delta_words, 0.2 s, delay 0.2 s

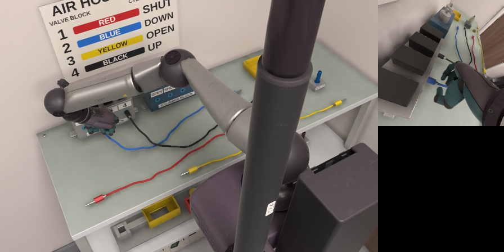R -313 913 818, -15 98 11, 91 9 41, 10, tips 17 29 107, 18 65 108, 6 43 74, -10 41 66, -21 39 60. Base. Camera 964, -2 74 67, 100 3 0

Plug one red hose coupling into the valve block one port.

R right 10 up 10 near 42 tipaway 1 ccw 19 close 1t500500500i500500500m500500500r500500500l500500500 B500500500
